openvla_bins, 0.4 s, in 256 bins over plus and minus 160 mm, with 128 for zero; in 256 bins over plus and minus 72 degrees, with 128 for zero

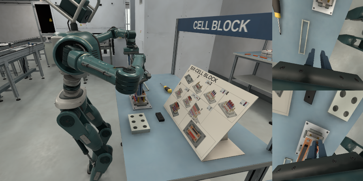R 19 16 895, 1 91 42, -68 31 -66, 8. L -37 -210 1137, 1 91 42, -98 8 -16, 20. Base. Camera 484, -1 -91 -42

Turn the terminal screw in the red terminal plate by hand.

125 128 127 129 209 166 0 128 128 128 128 128 128 46 128 128 128
